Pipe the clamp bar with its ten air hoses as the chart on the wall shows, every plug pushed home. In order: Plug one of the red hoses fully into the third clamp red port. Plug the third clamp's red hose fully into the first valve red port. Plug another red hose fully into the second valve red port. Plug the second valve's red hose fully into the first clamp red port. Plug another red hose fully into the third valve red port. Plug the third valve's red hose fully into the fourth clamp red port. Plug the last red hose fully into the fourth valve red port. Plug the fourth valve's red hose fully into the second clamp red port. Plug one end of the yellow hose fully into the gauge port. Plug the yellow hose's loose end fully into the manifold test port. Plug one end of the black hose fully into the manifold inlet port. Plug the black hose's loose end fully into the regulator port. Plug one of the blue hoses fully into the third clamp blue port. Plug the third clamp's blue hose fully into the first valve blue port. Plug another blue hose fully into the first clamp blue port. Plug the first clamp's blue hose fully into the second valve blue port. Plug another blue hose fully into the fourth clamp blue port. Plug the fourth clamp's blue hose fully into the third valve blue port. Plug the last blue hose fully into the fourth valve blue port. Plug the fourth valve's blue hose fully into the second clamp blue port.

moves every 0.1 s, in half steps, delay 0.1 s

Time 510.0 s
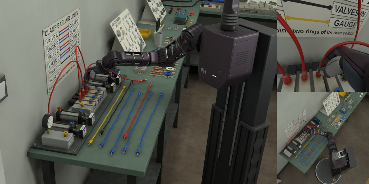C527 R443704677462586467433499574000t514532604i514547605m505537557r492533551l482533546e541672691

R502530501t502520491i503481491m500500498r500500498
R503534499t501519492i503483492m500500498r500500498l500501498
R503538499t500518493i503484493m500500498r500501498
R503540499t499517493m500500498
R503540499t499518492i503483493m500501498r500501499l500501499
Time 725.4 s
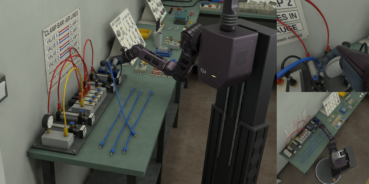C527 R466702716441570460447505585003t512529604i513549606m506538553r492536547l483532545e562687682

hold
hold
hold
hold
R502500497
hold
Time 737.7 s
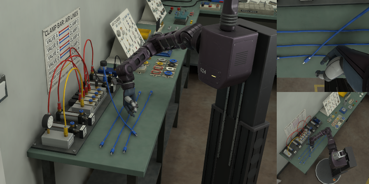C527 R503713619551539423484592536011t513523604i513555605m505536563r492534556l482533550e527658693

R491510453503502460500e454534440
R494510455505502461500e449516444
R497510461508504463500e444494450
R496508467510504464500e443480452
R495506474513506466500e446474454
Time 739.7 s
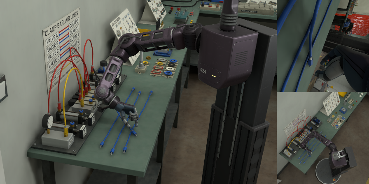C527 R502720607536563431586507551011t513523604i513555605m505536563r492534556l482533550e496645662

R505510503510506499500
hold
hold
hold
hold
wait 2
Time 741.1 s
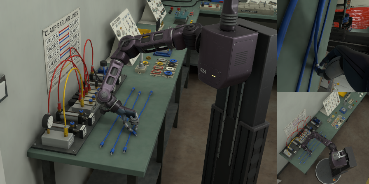C527 R503727608534567433587504548000t513530603i514548604m505536561r492534554l482533549e497648661

R515500506t500494502i499507502
Ri499503501
R501502498t501499500i500501500
R498502496t500501500
R498506496
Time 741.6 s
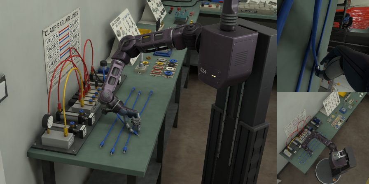C527 R505728609533567433587505548009t513524605i513554605m506536562r492534555l482533550e497648662

R500508500
R502506501
R503502499
hold
hold
R503500495t500506500i500496501
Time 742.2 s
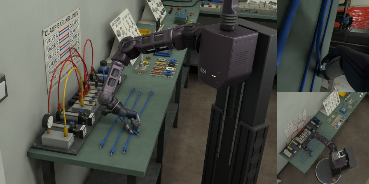C527 R505729609533567433587504548008t512524605i513554605m506537562r492534555l482533550e497649661

R504500493
Rt501506500i501495500
Rt501508497i502491497
R502496497t503523490i505476489m500500498r500500498l500500498
R501490498t505535479i508464478m500500497
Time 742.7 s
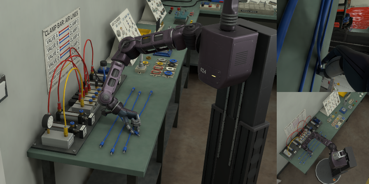C527 R505729608534567433587504548003t513529605i513551606m506536562r492534555l482533550e497649661

R501478498t505536479i508465478r500500497l501500498
R503472499t503527486i506472485m500500497l501501498
R503478499t501518492i504479490m500500497r500500498
Rt501516493i504481492r500500498l500500498
Rm500500497r500500498l500500498
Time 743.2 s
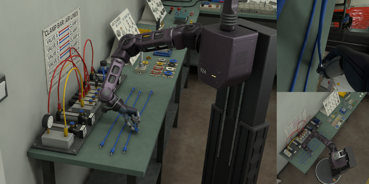C527 R505724608533567433587505548001t513530604i513550605m506537558r492534552l483534547e497646663

Rt501518493i503482492r500500498
hold
Rm500500498r500500498l500500498
Rl501498501
Rl501498501
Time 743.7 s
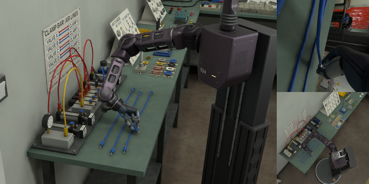C527 R505724608533567433587505548002t513529604i513549605m506537554r492534549l482533544e497646663

hold
hold
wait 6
R499490497498494511500e497484505
R498484496494486522500e497474512
R493480496490476536500e497464517
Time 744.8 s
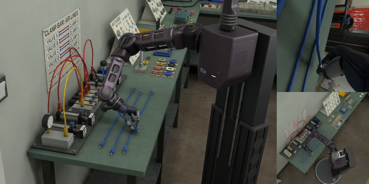C527 R504723608532568434585511552002t513529604i513549605m506537554r492534549l483532545e497643664

R491482495487470546500
R488482493484468551500
R488484493482470550500
R488488493482472550500
R488490493482472550500
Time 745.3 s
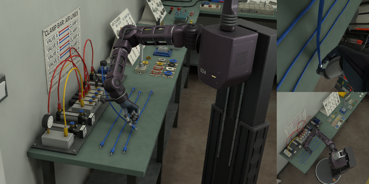C527 R501719606520569431556550566002t513529604i513549605m506537554r492534549l483532545e498636670

R488490493481474552500
R489492496480476549500
R492492493482478543500e524510538
R493494496482480538500e534532541
R494496499482484538500e541538548
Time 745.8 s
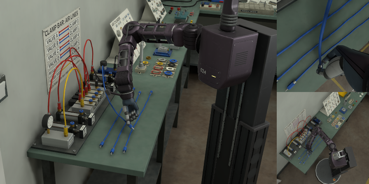C527 R498717604509563423516576563002t513529604i513549605m506537554r492534549l483532545e503637678

R493496500482484538500e540532542
R491496499482484538500e538524539
R491496499481484540500e537520536
R494496499480486537500e538520534
R496496500481486535500e539520532
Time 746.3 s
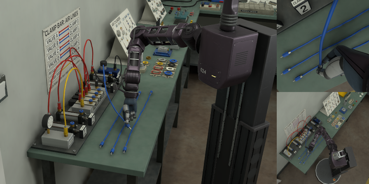C527 R495716604501551414481585550002t513529604i513549605m506537554r492534549l483532545e512644688

R496498500482488534500e538520530
R496498500481490533500
R497498501482490531500
R496498502482490531500
R496498502477490535500
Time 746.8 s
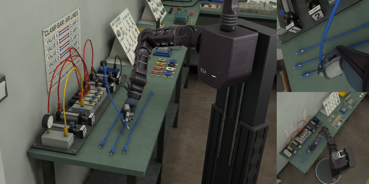C527 R493714604498536407453582533002t513529604i513549605m506537554r492534549l483532545e522649694

R495498504475490539500
R497498510473492542500e596566522
R495496513471494545500e618582512
R494496522469498549500
R494494526469502549500
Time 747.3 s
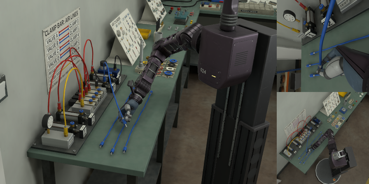C527 R492712607496511401424564510002t513529604i513549605m506537554r492534549l483532545e545665698

R493492535470510547500
R490488545472520546500e615572455
R484484558481532540500e608560448
R477478570492544533500e602548446
R470476578508550521500
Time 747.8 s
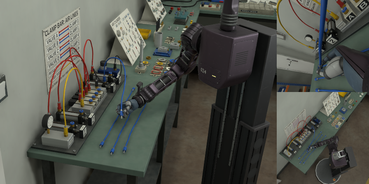C527 R488708621477490403408534519002t513529604i513549605m506537554r492534549l483532545e573681688

R465474575520550510500
R459474569529546499500
R455476560533542492500
R454478554534536485500
R455480548535532484500
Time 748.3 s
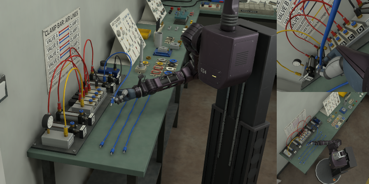C527 R477703640443513419422523558002t513529604i513549605m506537554r492534549l483532545e582683684

R453480544537528480500
R450482540538524479500
R447484538540520475500e418472540
R445488537541518471500e404462541
R447490531539516470500e397460532
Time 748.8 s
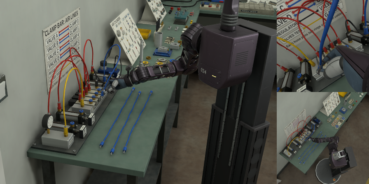C527 R464701652435549442439513578002t513529604i513549605m506537554r492534549l483532545e565677692

R448494525539514470500e396462522
R458500517531510474500e411468510
R464504509521506480500
R479504504512504488500
R490502501
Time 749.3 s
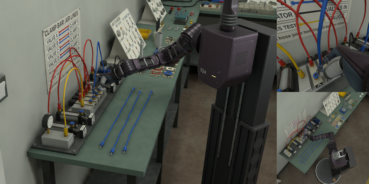C527 R454702657444573461448505585002t513529604i513549605m506537554r492534549l483532545e546671694

hold
hold
hold
hold
hold
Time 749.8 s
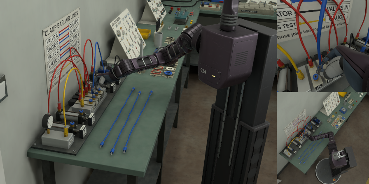C527 R454702657444573461448505585002t513529604i513549605m506537554r492534549l483532545e545671694

hold
hold
hold
hold
hold
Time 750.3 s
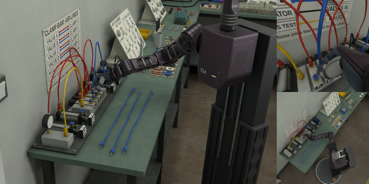C527 R454702657444573461448505585002t513529604i513549605m506537554r492534549l483532545e545671694

hold
R492504482502500489500
R483508469503500479500
R484508472502500480500
R491508483502500489500
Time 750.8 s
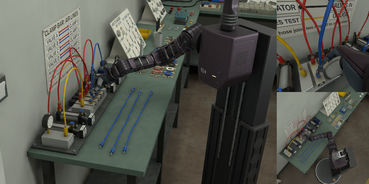C527 R452703653451579462449509585002t513529604i513549605m506537554r492534549l483532545e538670692

R500506493
R501506498
R502510501
R501512498
hold
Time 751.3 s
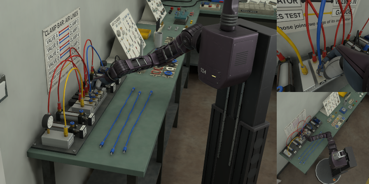C527 R451706653452579463449509585002t513529604i513549605m506537554r492534549l483532545e538671691

hold
hold
hold
hold
R501508498
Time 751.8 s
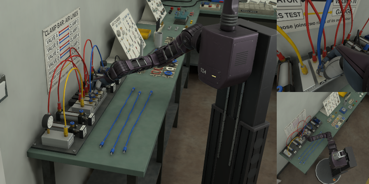C527 R451706653452579463449509585002t513529604i514549605m506537554r492534549l483532545e538671691

R501512498
R502512497
hold
hold
hold
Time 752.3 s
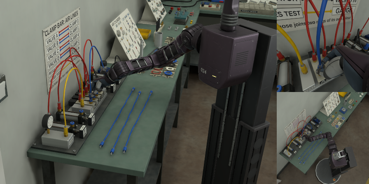C527 R451707653452579463449509585002t514529604i514549605m506537554r492534549l483532545e538672690

hold
hold
R501506498496500495500
R498508499494500494500e497492505
R498510499
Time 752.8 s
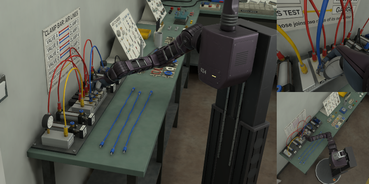C527 R451707653453579461449512585002t514529604i514549605m506537554r492534549l483532545e538671691

R501512498
hold
R502510497499500497500
hold
hold
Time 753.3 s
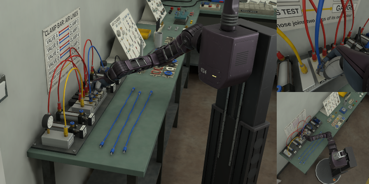C527 R451707653454579460449513585002t514528604i514549604m506537554r492534549l483532545e538671691

hold
hold
R502506497t500513496i502489496
R502502497t500503499i500497499
Rt500499500i500501500
R500500496501498498500t500497500i500503500
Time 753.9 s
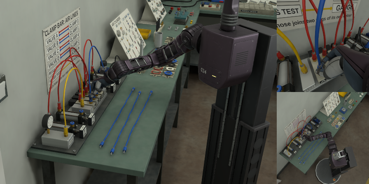C527 R451707653454579460449513585003t515527605i514549605m506537554r492534549l483532545e538671691

R500496496508496498500i500502500
R499488497517492499500
R499484497524488498500t500499500
R499484497525488496500t499499500i499501500m500501503r500500503l500500501
R499488497517492499500i499502501m500500503
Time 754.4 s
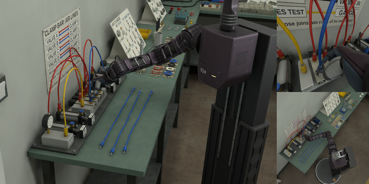C527 R451706653458585468444504583007t514525605i514552605m506537554r492534549l483532545e534667692

Rr500499503l500501503
Rt499500500m500498504r500500502
Ri500501500l500500502
Rm500499503r500500502
R501496498t499505500i500494500m499501503r499500503l500500502
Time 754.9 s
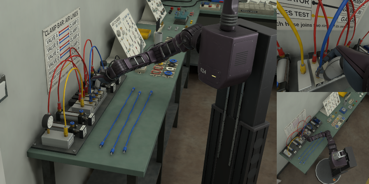C527 R451705653459586471442500581008t513524605i513554606m506535559r492533553l482532549e534667692

R501492498
R501490498t500505500i501494500
Rt501504499i501494498
Rt502514495i503486494m500500499r500501498l500501498
Rt502518493i503482492m500500497r500500497l501500498
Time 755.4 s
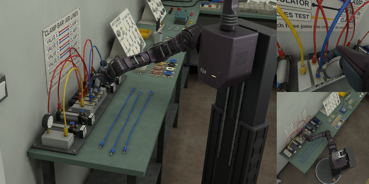C527 R451703653459586471442500582000t513529605i514547605m505536562r491533556l482532550e534666692

R501502498t502521491i503480490l501500498
R501504498t503525488i504476487m500500497r500500498l501500498
R501508498m501500497r500500498
R503514499t502521491i503479490r500500498l500500498
R503520499t503523490i504477489m500500497r500500498l500500498
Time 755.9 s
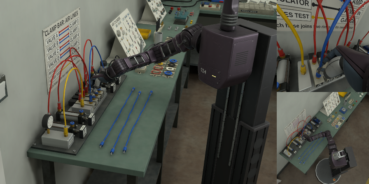C527 R451704653458586471442499581000t513531604i514546605m505537557r492534552l483533547e534667692

R503524499t502522490i504478489r500500498
R501528498t502520492i504480491m500500497r500500498l500501498
R501532498t502517493i503483492r500501498e501504498
R501536498t501515494i502484493m500501498l500501498e502506497
R500532500t501514495i502486494r500501499
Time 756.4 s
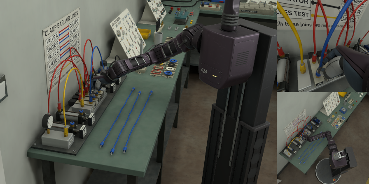C527 R451706653457586471442499581000t513530604i514546605m506537554r492534549l482534544e534667692

R501532498t500516495i502485494r500501499l500501499
R499530497t499519493i501482492
R501532498t500521492i504481491r500501499
Rt499520492i503482492
R502522497i502483492r500501499
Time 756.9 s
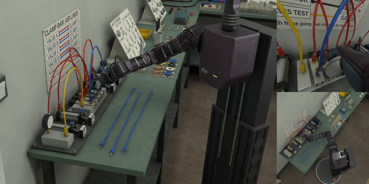C527 R451706653457585471442499581000t517529604i515545605m505538553r492535547l482535543e534667691

R502510497t498519493
R499498497i503484493
R502490497t499518493
R502488497t500517494i503486494
Rt500513496i502489496
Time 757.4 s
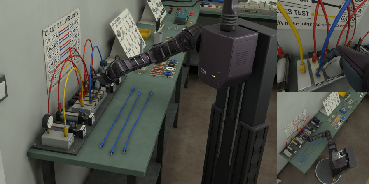C527 R451705653459586471442500581000t514529604i514546605m505538553r492536547l482535543e534667692

Rt500509497i501492497
hold
R503494499t501505499i500495499m500500501r500500501
Rm500500502r500499502l501499502
Rm500499503r500499503
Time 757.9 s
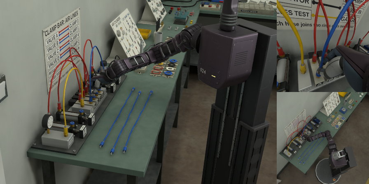C527 R451705653459586471442500582000t512529605i514546606m505537553r492536547l482535543e534667692

Rt501507498
Rm500500502l500500501
Rt501504499i500497499m500500502r500500502l500500501
R504498500t501499499i499503499m500500504l500500501
R510492503t501495500i499508499m500500505l500500501
R518484509t501494500i499509499m500500502r500500502l500500501
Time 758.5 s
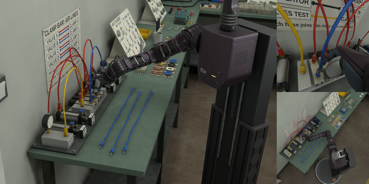C527 R452704653459586471442500581002t513528604i513549605m505537560r492535551l482534546e534666692

R529486506498500499500t500495500m500500502l500500501
R543496495496500500500l500500501e526494518
R567512473483496501500i500501500r500500502l500500501
R592524450469490505500m500500501l500500501
R597530430458484508500l500500501e602540505
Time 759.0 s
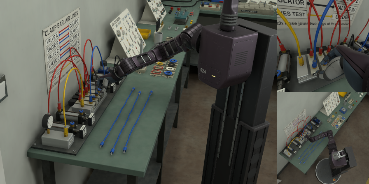C527 R465704649459582460439508579011t513523604i513555605m505537562r492535554l482534548e546668696

R586528418454480510500r500499502l501499502e594538495
R571524405455476513500r500499501e578534486
R559516398459470515500l500500501
R548506391464466518500l500500501
R543500388469462521500
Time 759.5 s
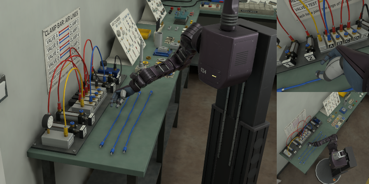C527 R483708625464557426422525557011t513523604i513556605m505537562r492534555l482533550e564677692

R539492388476458525500e511526474
R536488389480456530500e494522478
R532486391485454533500e481520477
R531484393490452536500e470522475
R529484401497450540500
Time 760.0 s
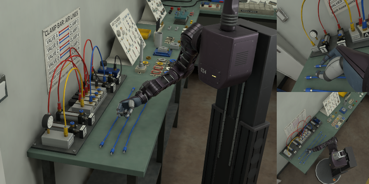C527 R493704597484536408403509521011t513523604i513556605m505537562r492534555l482533550e564684685

R527486407502452543500
R523490414506452548500
R521494422510454550500
R519496430511456553500
R515500439512458554500
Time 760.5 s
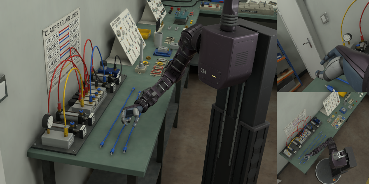C527 R500702576506539408407469481011t513523604i513556605m505537562r492534555l482533550e550687679

R510504448514460555500
R506508455516462559500
R500510465516464559500
R496512472516466559500
R490514478516466559500
